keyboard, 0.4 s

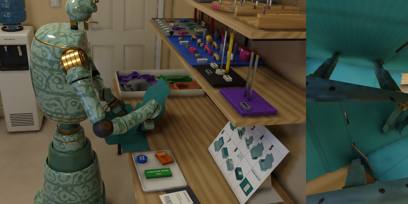R -12 892 1513, -20 85 49, -19 -53 83, 0. L -108 931 1697, 64 76 9, -13 0 99, 80. Base. Camera 1689, 2 43 90, 100 -4 0

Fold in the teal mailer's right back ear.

R> a9 f7 w55 k8 e3 l13
